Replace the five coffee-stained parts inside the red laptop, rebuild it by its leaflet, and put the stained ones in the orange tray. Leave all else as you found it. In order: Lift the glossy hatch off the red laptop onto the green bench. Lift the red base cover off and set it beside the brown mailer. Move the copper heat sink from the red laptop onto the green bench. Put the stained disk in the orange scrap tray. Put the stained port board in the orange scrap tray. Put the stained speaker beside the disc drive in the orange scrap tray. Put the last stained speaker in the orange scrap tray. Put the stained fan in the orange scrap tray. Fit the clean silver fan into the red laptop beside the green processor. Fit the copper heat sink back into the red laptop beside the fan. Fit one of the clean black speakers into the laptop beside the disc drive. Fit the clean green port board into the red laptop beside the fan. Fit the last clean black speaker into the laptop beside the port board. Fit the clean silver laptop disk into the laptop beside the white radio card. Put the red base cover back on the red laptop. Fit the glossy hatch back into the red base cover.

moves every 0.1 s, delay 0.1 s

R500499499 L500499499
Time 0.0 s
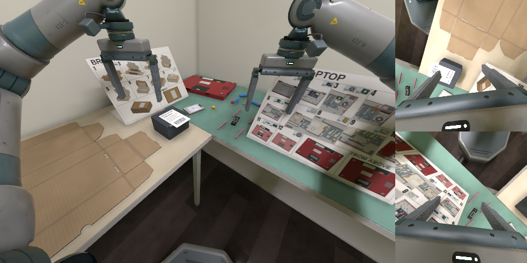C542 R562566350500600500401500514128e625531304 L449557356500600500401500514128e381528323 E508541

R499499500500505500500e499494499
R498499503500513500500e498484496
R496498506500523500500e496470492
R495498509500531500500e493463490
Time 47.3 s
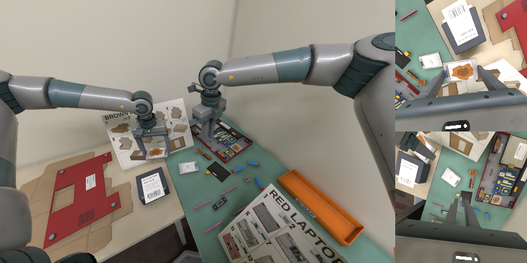C542 R510602351500600501574500567020e589521319 L451626351500600500401500483099e376535320 E508541

hold
hold
hold
R502499499
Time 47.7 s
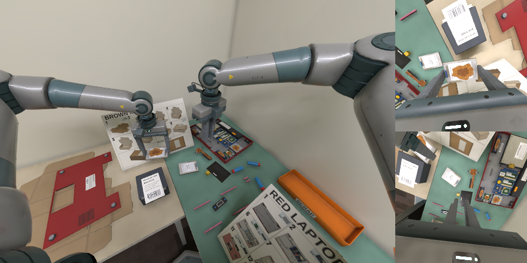C542 R510602350500600500574500567020e589520319 L451627351500600500401500483099e376535320 E508541

R502499499
hold
hold
hold
R501497498e497496500 L501497498
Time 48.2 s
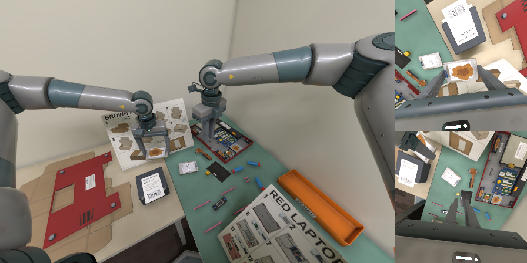C542 R511602350500600500574500567020e589520319 L451627351500600500401500483099e376535320 E508541

R501490499e497489500 L501490498e501491501
R501481499e498482500 L501480499e501482501
R501473498500500500500e498478501 L500472499e501476501
R501470498e499476501 L501470499e501474501
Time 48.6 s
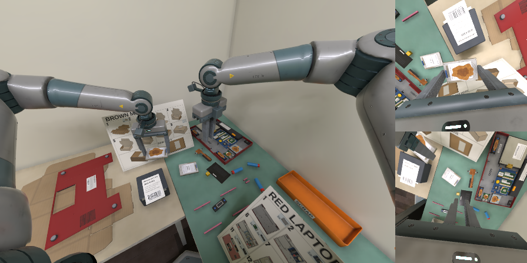C542 R511601350500600500574500567020e589520318 L451626351500600500401500483099e376536320 E508541

R501473498e499477502 L501473498e501475501
R501481499e499482502 L501481499e502480502
hold
hold
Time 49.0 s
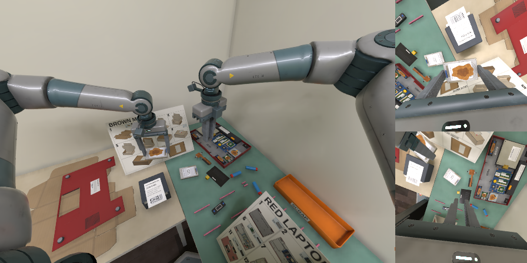C542 R511601350500600500574500567020e589520319 L451626351500600500401500483099e376536320 E508541

hold
hold
hold
hold
hold
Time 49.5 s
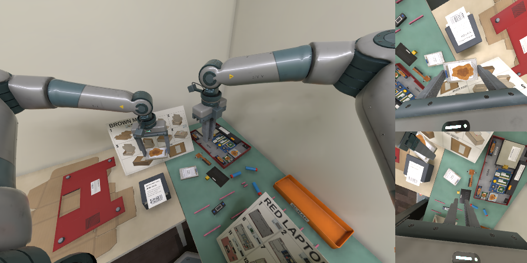C542 R511602350500600500574500567020e589519319 L451627351500600500401500483099e376535320 E508541

B500500496
B499499489
B499498482
R502499498 L502498498 B499497474
B498496466
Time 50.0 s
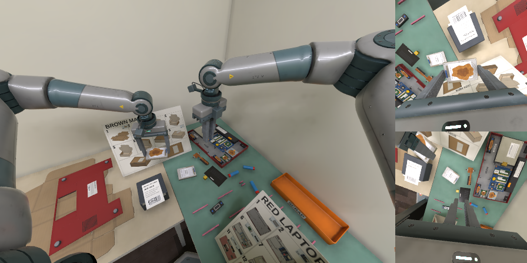C542 R511602350500600500574500567020e589519319 L451627351500600500401500483099e376535320 E508541

B497495458
B497494451
B497493445
B496493439
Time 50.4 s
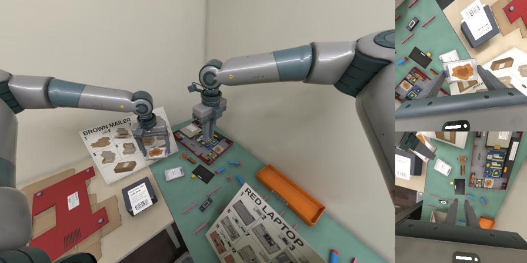C542 R511602350500600500574500567020e589519319 L451627351500600500401500483099e376535320 E508541

B496493433
B496492429
B495491425
B495491422
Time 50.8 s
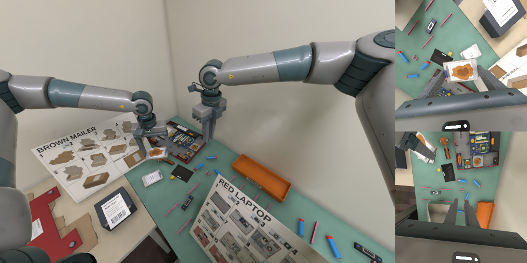C542 R511602350500600500574500567020e589519319 L451627351500600500401500483099e376535320 E508541

B495491420
B495491418
B495490417
B495490418
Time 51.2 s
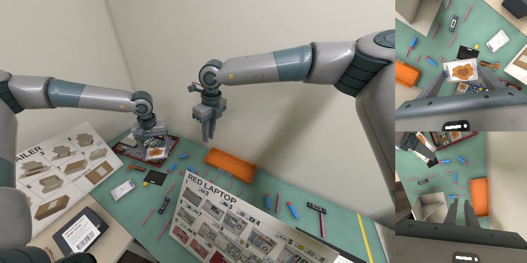C542 R511602350500600500574500567020e589519318 L451627351500600499401500483099e376535320 E508541

B494491419
B494491420
B495491423
B496492426
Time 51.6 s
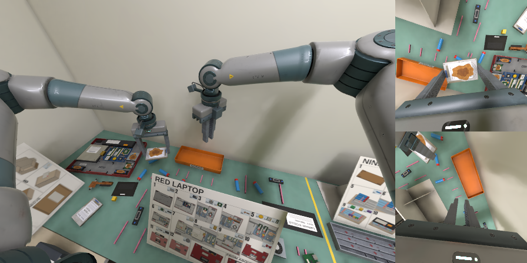C542 R511602350500600500574500567020e589519318 L451627351500600499401500483099e375535320 E508541

B496493430
B496493435
B496493441
B497493446
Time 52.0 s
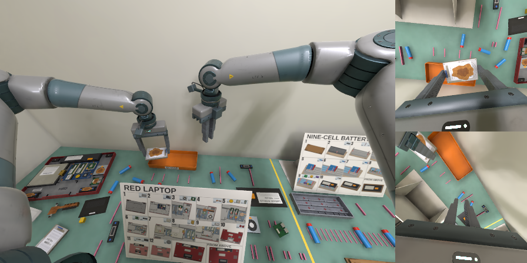C542 R511602350500600500574500567020e588519318 L451627351500600499401500483099e375535320 E508541

B497494453
B498496460
B498497468
B499497476
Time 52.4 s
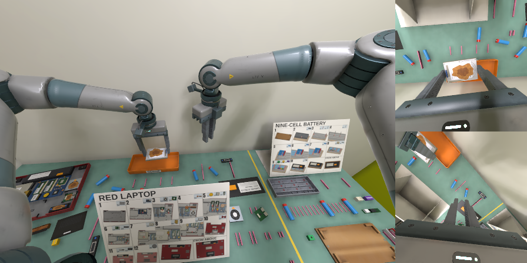C542 R510602350500600500574500567020e588520319 L451626351500600500401500483099e375535320 E508541

B499498484
B499499491
hold
hold
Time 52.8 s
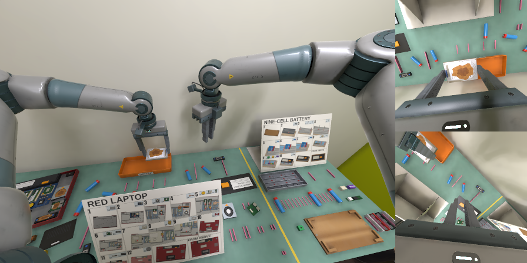C542 R510602350500600500574500567020e588519319 L451627351500600500401500483099e375535320 E508541

hold
hold
hold
hold
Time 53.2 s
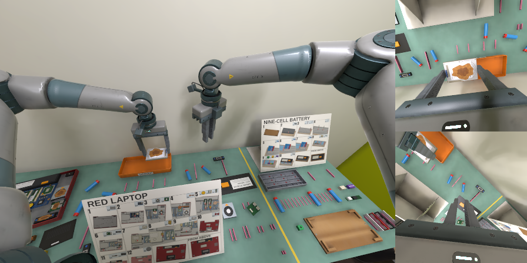C542 R511602350500600500574500567020e589519319 L451627351500600500401500483099e376535320 E508541

E510503
E535509
E568517
E594524
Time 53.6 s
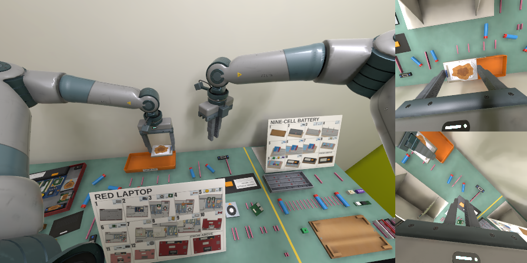C543 R520601349500600500579500561020e596519312 L461626355500600500400500491099e383535330 E513542

E602526
E589523
E559515
hold
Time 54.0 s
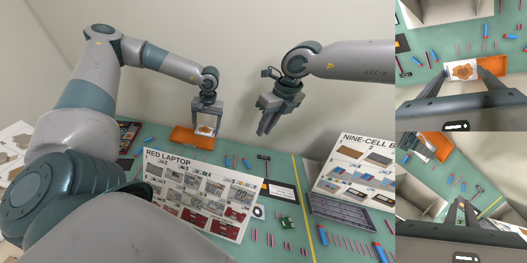C549 R567599333500600500597500525020e621517268 L515624361500600500405500531099e434532369 E536548

hold
hold
hold
hold
hold
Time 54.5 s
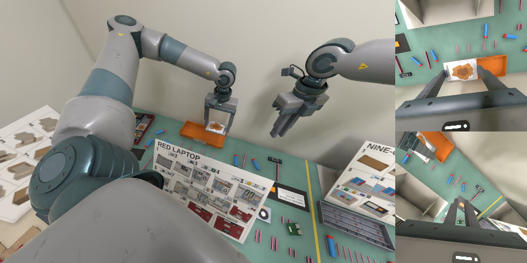C550 R574598328500600500598500518020e624516260 L524623360500600500407500537099e443532373 E540549

R504508487500493500526 L488510512
R509519474500486500500 L475522525
R514532459500477500500 L466531535501500500500
R517539450500472500500 L464532537e468522497
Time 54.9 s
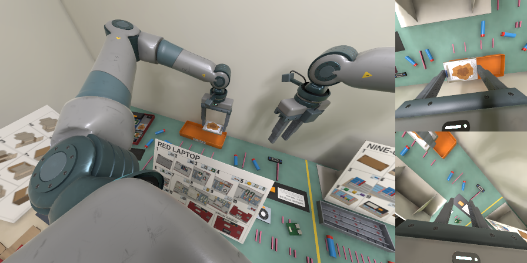C550 R576602323500600500596500528046e626518258 L519628366500600499407500537099e439534373 E540549

R519544444500468500500 L464533538e470519496
R521545441500467500500 L464533537e471517495
R520545441500467500500 L464534537502500500500e475518495
R520545441499467500500 L465535536e478517495
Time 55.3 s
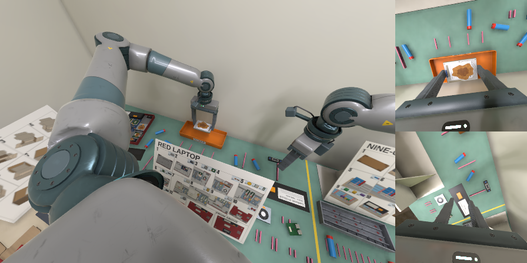C550 R583618305500600501579499562046e638527247 L506640379500600500407500537099e428542372 E540549

R519545442499467500500 L468537532
R520546442499467500500e524530457 L474535527501501500500
R520546442499467501500e521529456 L483524517
R520547442499467500500e519529455
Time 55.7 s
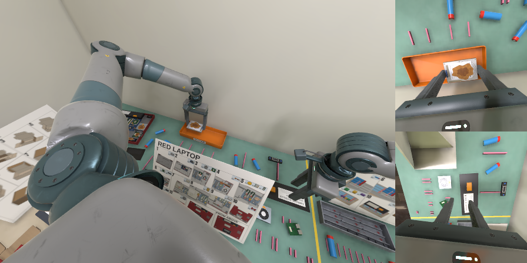C550 R590634285500600501548499588046e648537232 L496653390500600501408500538099e422548370 E540549

R519550444499467500500e515531458 L498502501
R517551449500468500500e512532460
R513546460500473500500e508527470
R509538472500479500500
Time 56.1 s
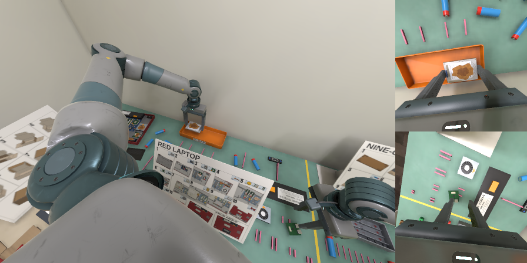C550 R596652267500600500511500599046e654548217 L494655391500600501408500538099e421549370 E540549

R505523485500487500500
R502510493
hold
hold
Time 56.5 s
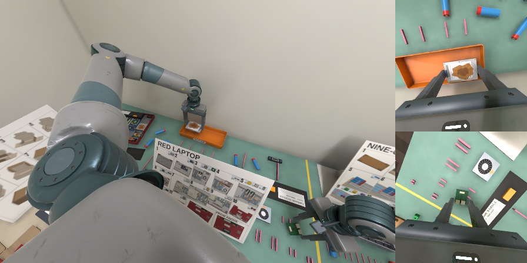C550 R598659262500600500496500600046e655553211 L494654391500600501408500538099e421549370 E540549

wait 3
R500500500
L501498498
hold
hold
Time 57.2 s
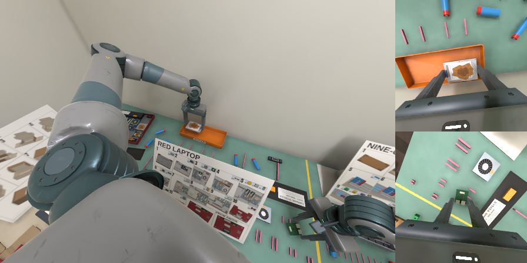C550 R598659262500600500496500600046e655553211 L495654391500600501408500538099e421549370 E540549

hold
R500500499502501503500 L500506499501500499500
R500501498504501507500 L501513500
R501502497505502510500 L501519500502500499500
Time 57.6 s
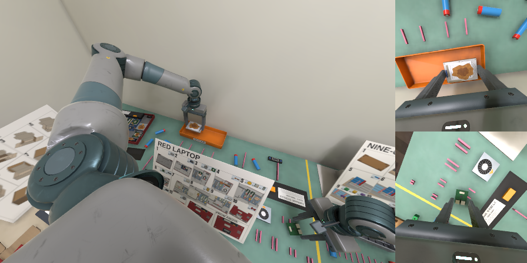C550 R598659262498600501496499600046e655553211 L495656391501600502408500538099e421549370 E540549

R501504497506502511500 L501519499502500499500e502516502
R500508498e503505477 L501517499e501516501
R499512499 L499514499501500499514
R498510500 L500508500500500499508
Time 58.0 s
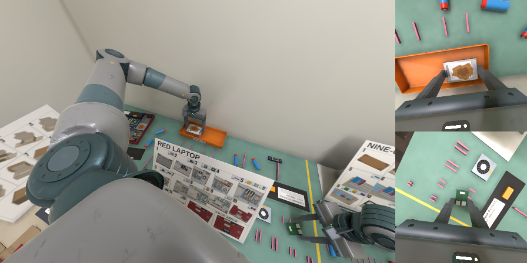C550 R598661262487599507499493600046e656555200 L495662392501600503408500538099e421553371 E540549

hold
R499502500 L500500499500500500500
hold
hold
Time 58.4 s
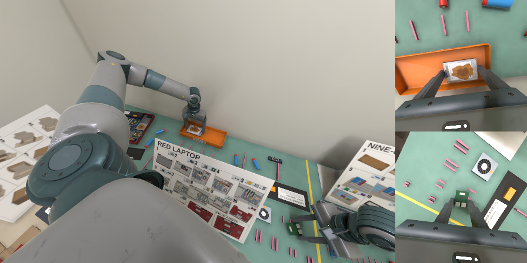C550 R598663262487599507499493600046e656557200 L495664392502600503408500538107e422555371 E540549

hold
R500499499500500500460
R500499499500500500460
R500499499500500500468
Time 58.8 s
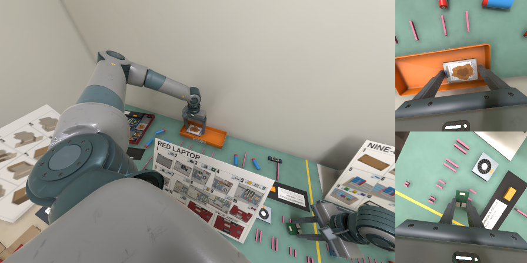C550 R598663262487599507499493600032e656557200 L495664392502600503408500538107e422555371 E540549

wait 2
R500496499
R499492499
R499487499
R499485499
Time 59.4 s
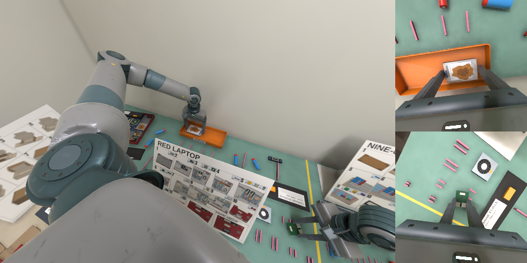C550 R598662262487599507499493600032e656556200 L495664392502600503408500538107e422555371 E540549

R500489499
hold
R500498499
hold
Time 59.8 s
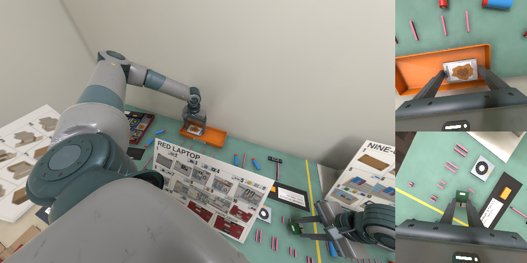C550 R598659262487599507499493600032e656554199 L495664392502600503408500538107e422555371 E540549

hold
L500490499
L500481499
L500473499
L497473498500499500500
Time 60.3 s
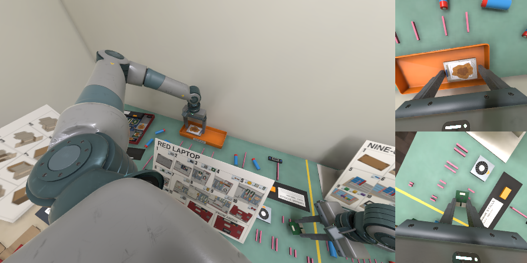C550 R598658262487599507499493600032e656554199 L495661392502600503408500538107e421554370 E540549

L486477497500492500500
L470484496499483500500
L452489494499473499500
L437493493499465499460e446502472
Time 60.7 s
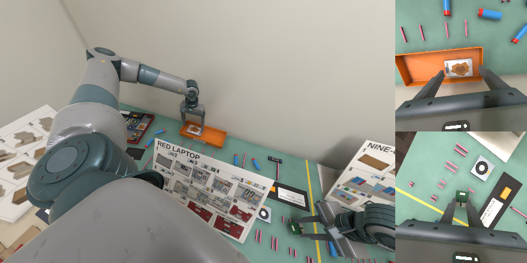C550 R598659262487599507499493600032e656554199 L491653391502600504405500531107e414552368 E540549

L429496491499461499460
L427498490499460500460
L427499490499459500473
L427499491498459500500
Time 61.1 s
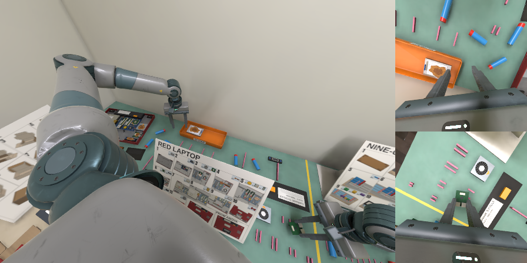C550 R598659262487599507499493600032e657554199 L469652389502600503401502487058e394554356 E540549

L426500491498459500500
L427500490499459500500
L427501490499459501500
L427502490499460501500e463510450
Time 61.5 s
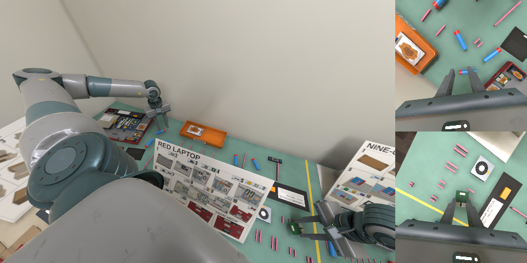C550 R598659262487599507499493600032e657554199 L443653386501600502419502441040e376557339 E540549

L427504491499460501500e467512450
L429506491499461501500
L441508492500466500500
L455510493500474501500
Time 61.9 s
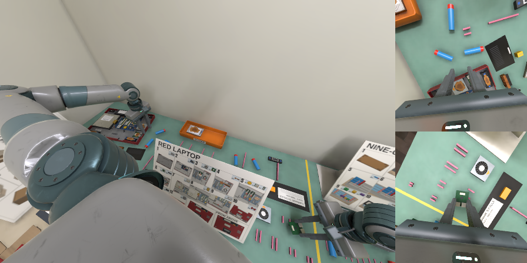C550 R598659262487599507499493600032e657554200 L418654383500600501456501410040e364561322 E540549

L474507496500484501500
hold
hold
L499499498
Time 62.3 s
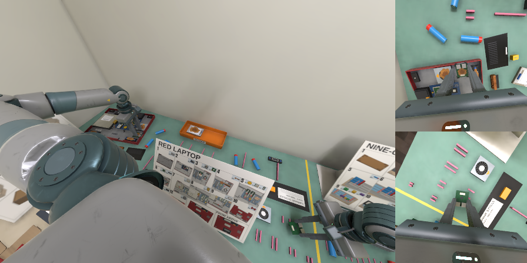C550 R599659262487599507499493600032e657555200 L407657382500600500479500402040e361562315 E540549

hold
hold
L502501498
L503505497500501499500
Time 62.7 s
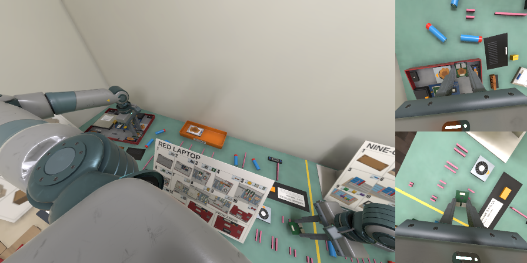C550 R599659262487599507499493600032e657555200 L406657381499600500480500402040e361562315 E540549

L503510497
L502513498
L501510499
hold
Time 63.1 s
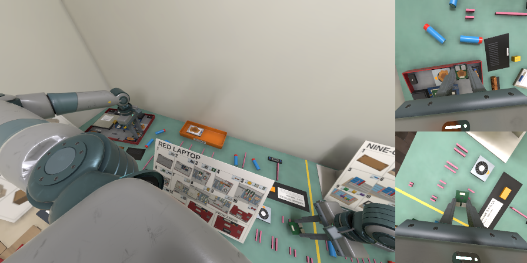C550 R599659262487599507499493600032e657555200 L407660381500600500479500402040e361562316 E540549

L500501499
Le501504501
L500499499500500500460
hold
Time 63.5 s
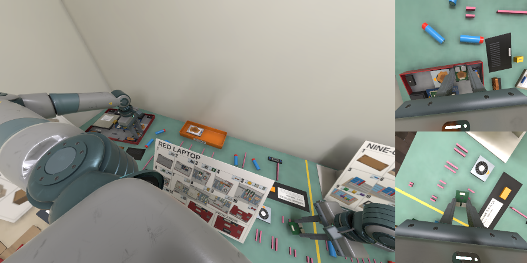C550 R599659262487599507499493600032e657555200 L407662381500600500479500402040e361562316 E540549

hold
hold
L500498498
L500495498
L500490498
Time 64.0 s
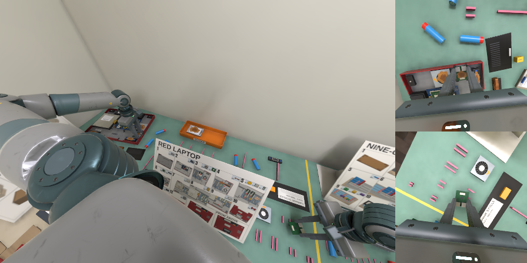C550 R599659262487599507499493600032e657554200 L407662381500600500479500402032e361563316 E540549

L500483498
L500480499
L500485499
hold
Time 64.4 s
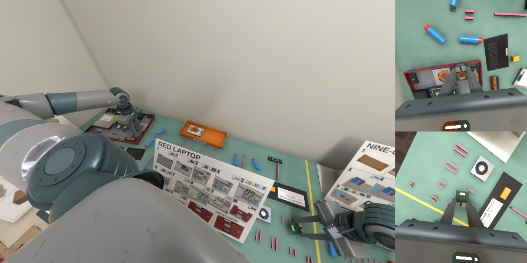C550 R599659262487599507499493600032e657554200 L407658381500600500479500402032e360562315 E540549

L500497499
hold
hold
hold
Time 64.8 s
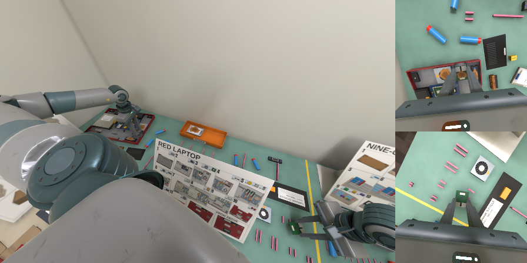C550 R599659262487599507499493600032e657554200 L407656381500600500479500402032e360562314 E540549

L512491497500506500500
L525484496500512500500
L543482493500519500500e508498517
L556486491500524500500e515498528
L566491491500527500500
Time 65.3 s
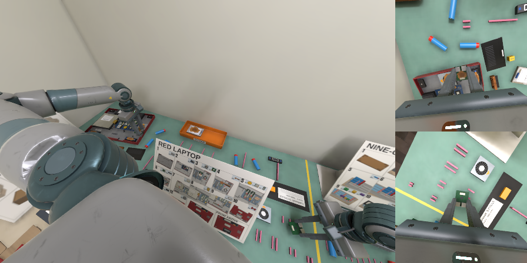C550 R599659262487599507499493600032e657554200 L414652380500600500467500405032e362562317 E540549

L569496490500529500500
L570498489500529499500
L570499489500529499500
L570498489500529499500
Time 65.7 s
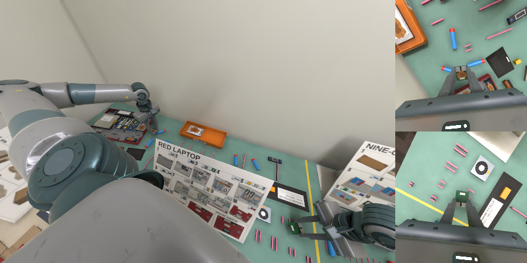C550 R599660262487599507499493600032e657555200 L437651377499600500438500422032e370559331 E540549

L570498489500528499500
L570499489500528499500
L570499490500528499500
Re501500500 L569499490500529500500e562491546
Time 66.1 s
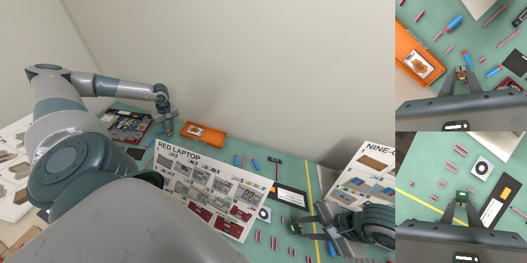C550 R598660262487599507499493600032e657555200 L461651374500600500415500447032e385556349 E540549

L570498490500529500500e567490544
L570498490500529500500e570490540
L569498489500529499500e571492534
L569499489500528499500
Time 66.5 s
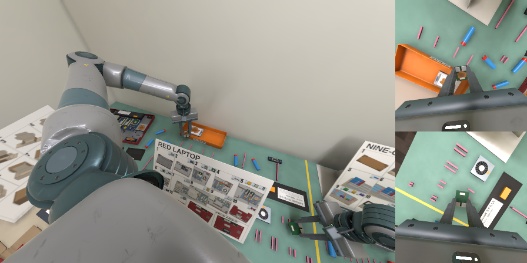C550 R598660262487599507499493600032e656555200 L486651371500600500402500480032e407552364 E540549

L569499489500528499500
L569501490500528499500
L567504490500528499500
L556507491500524499500e561502510
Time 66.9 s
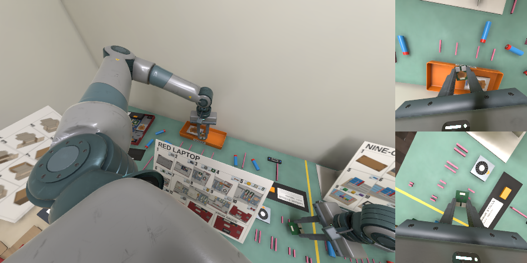C550 R598660262487599507499493600032e656555200 L510652368500600500401500514032e431552374 E540549

L542509493500519499500
L524507496
hold
hold
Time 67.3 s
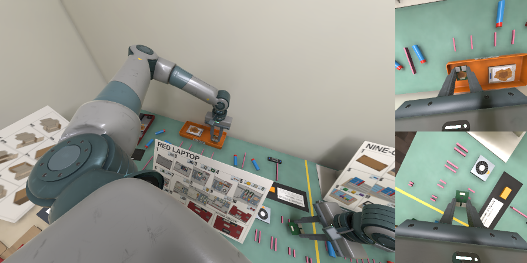C550 R598660262487599507499493600032e656555200 L526654366500600499407500537032e448552376 E540549

L499500499
hold
hold
hold
